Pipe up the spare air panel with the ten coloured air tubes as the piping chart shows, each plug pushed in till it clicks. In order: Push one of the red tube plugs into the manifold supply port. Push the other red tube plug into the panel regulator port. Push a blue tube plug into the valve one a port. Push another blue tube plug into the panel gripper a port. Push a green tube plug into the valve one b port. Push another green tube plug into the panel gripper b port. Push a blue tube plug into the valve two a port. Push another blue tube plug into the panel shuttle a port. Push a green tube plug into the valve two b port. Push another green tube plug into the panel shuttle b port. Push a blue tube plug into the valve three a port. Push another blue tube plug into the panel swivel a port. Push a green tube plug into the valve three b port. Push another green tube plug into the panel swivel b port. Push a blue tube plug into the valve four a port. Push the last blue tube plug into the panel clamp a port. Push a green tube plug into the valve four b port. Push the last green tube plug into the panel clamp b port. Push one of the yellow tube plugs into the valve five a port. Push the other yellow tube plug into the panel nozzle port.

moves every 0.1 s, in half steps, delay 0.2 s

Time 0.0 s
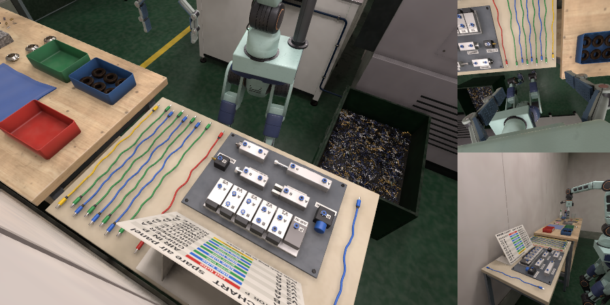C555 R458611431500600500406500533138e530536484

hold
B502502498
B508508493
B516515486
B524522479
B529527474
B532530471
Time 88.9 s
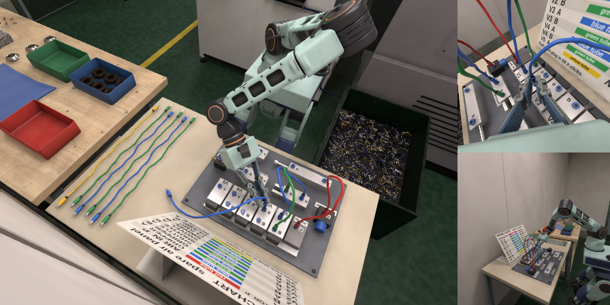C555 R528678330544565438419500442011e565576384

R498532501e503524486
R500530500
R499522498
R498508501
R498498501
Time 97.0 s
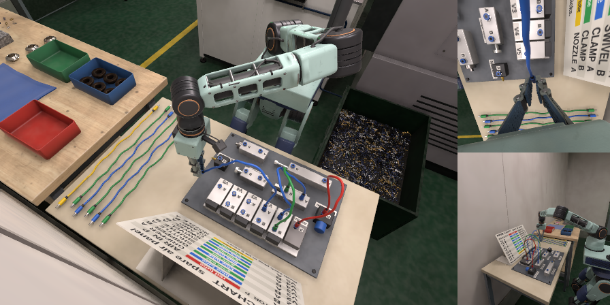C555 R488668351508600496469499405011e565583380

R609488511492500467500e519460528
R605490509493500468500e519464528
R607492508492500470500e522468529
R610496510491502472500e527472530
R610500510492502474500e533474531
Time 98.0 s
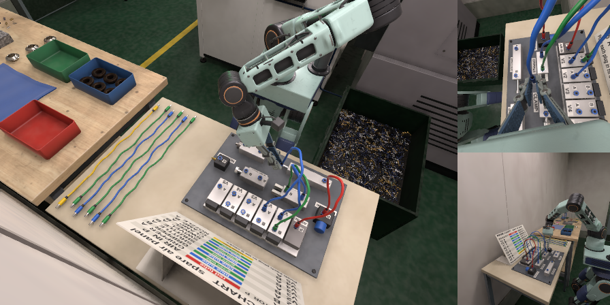C555 R550664356556581480467499406011e581566397

R602506504495500482500e529488529
R598512499497500485500e531494525
R589518493497500488500e531502518
R570528486e527512508
R552534484e526518499
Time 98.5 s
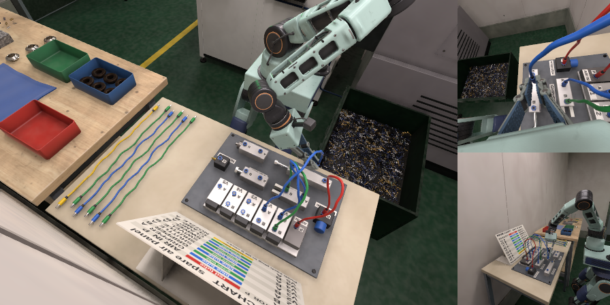C555 R576668356566571477467500406011e590564405

R531534489
R511526495
R500516500
R498506501
hold
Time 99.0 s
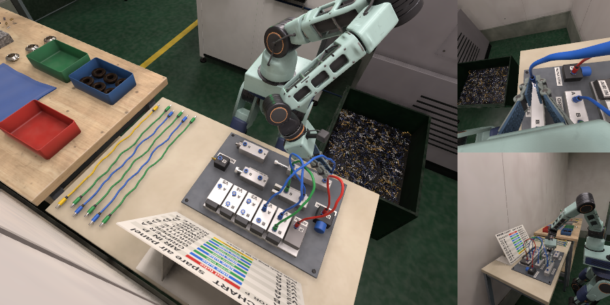C555 R582674354566571477467500406011e594568403

hold
R500510500501500497500
R498520501498500494500
R497528499
R498530501
R501530502e505526482
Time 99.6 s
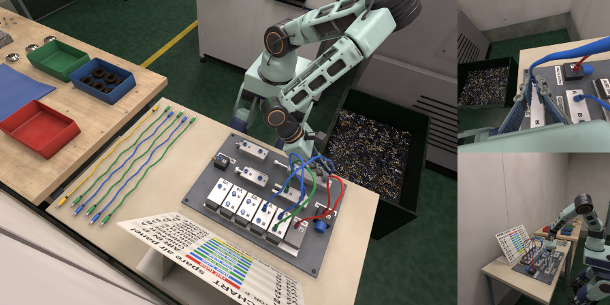C555 R581677354568569476467500406011e592571399

R501532502
R501528502
R501518502
R500508500
R500498500
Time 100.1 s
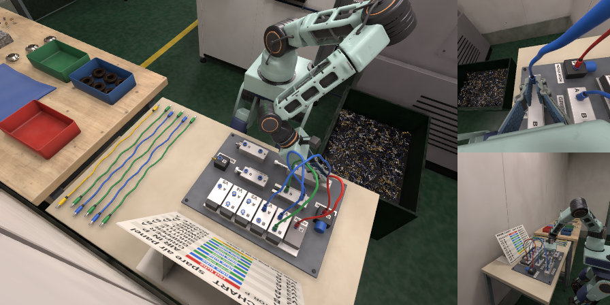C555 R581681354570567475467499406011e592574396

R500496500
hold
R498496501
hold
R498496501502500499514
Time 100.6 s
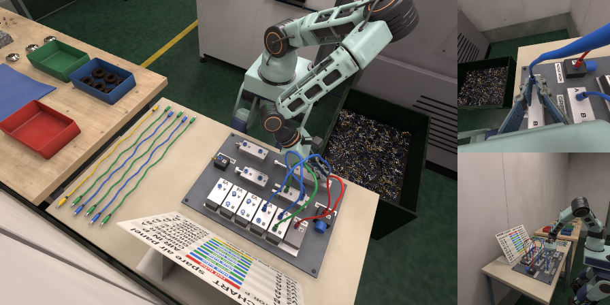C555 R581681354568569476467500406011e593573398

R498496501502500499511
hold
hold
hold
hold
R483480507
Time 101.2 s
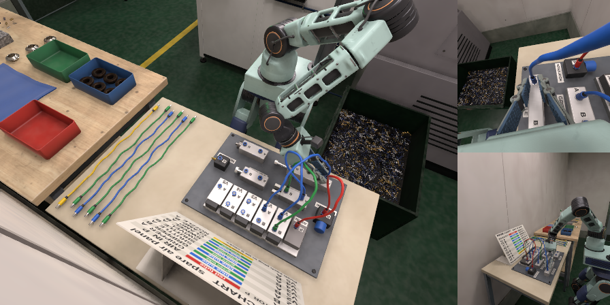C555 R581680354568569476467501406022e592573397

R461462514e484478508
R442456525509508503500e482474512
R436464534519514507500e486474514
R439474534524518508500e493478514
R443480534528522510500e499486513
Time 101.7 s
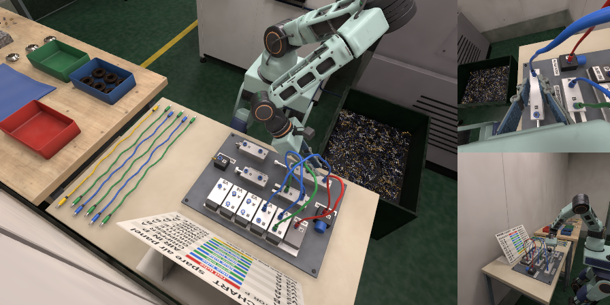C555 R568672360564573478460507409022e589567400

R447484533530522509500e504492509
R446484534530522509500e501498504
R443486534528522510500e502502499
R442488532529524512500e503506493
R444492531531522510500e498512487
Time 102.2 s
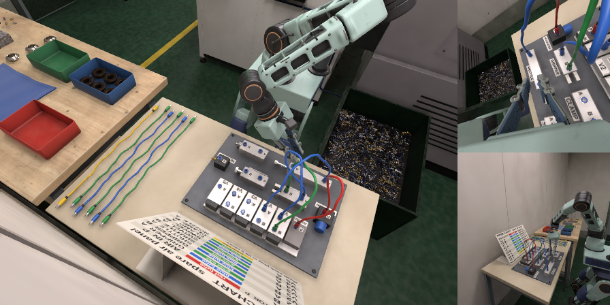C555 R553668369554583485440525424022e588565402

R443492534530522509500e495516482
R443494534528522510500e492520477
R441498535528522510500e491522472
R440502533529522511500e483528468
R440502533528524510500e482530466
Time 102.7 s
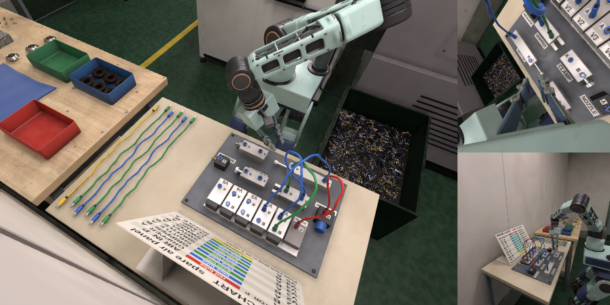C555 R538666377545589497425536445022e587569397

R440500533528524510500e478530464
R437502535530522509500e470534460
R437504535530522509500e469536461
R440506536528522510500e467538462
R440508536528522510500e463540462
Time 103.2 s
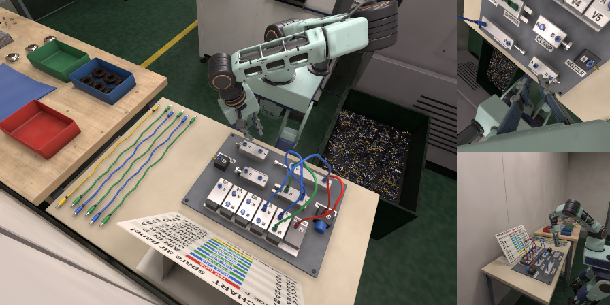C555 R520667388538591515412540476022e579578387

R437510535529522511500e458544463
R435510532529522512500e454546464
R436510531528522510500e450548466
R435512536528522510500e445548469
R436514538528522510500e445552472
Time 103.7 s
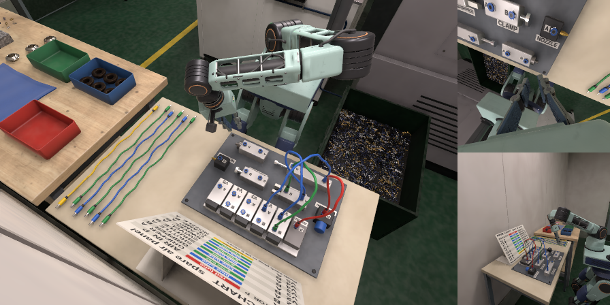C555 R502670398534588532406534506022e567590377

R438514537527522511500e443552476
R433516536527522511500e439556478
R431518537528522510500e433558483
R429522538529522512500e429560488
R430522540527522511500e426558494
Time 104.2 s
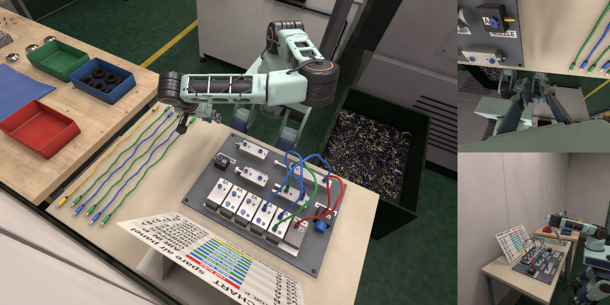C555 R484674409535581547408521534022e549604371

R431520541527522511500e422542502
R436526541527520511500e426524509
R442534539524518510500e430534511
R464538532516512506500e454544507
R486538522508506504500
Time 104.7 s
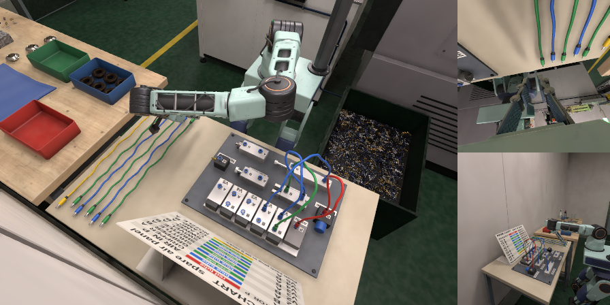C555 R467681420539571558416503554022e529616372

R498524511502502503500
hold
hold
hold
R501518504498494501500
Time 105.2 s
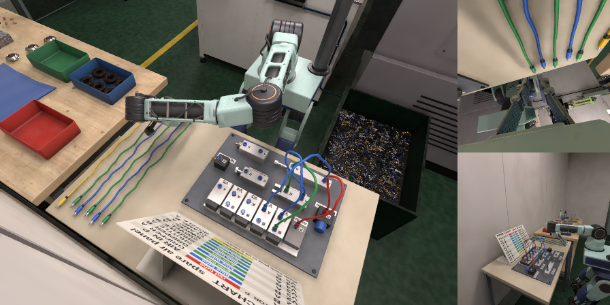C555 R466685422539570559417500555022e526621372

R499534510498488501500
R502540511498490501500
R504534509499494503500
R502520506e508518497
Re500508500
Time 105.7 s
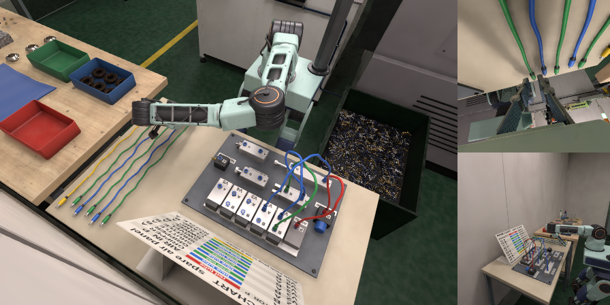C555 R467693425535571561413500550022e529623371

R500500500
R501500502500500500478
R500500500
hold
hold
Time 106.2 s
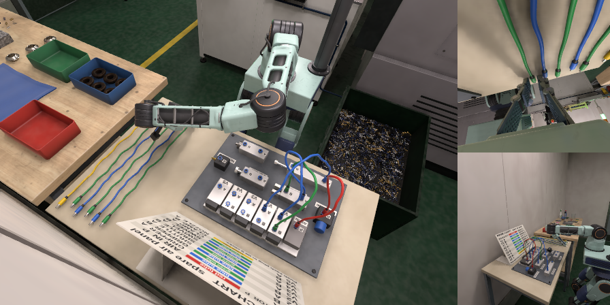C555 R467694425534571561413500549012e529624371

hold
hold
hold
hold
R500470500496500501500
R501438502491500504500e513458498
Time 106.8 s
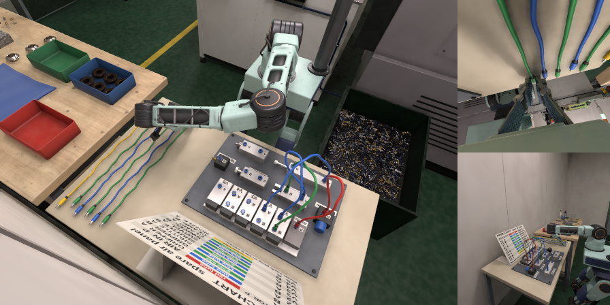C555 R467694425534571561413500549011e529624371

R504412502482500510500e524428500
R507398503476500514500e532408505
R504394502472500516500e532402512
R500394500474500515500e528404520
R498392497474500515500e524408525
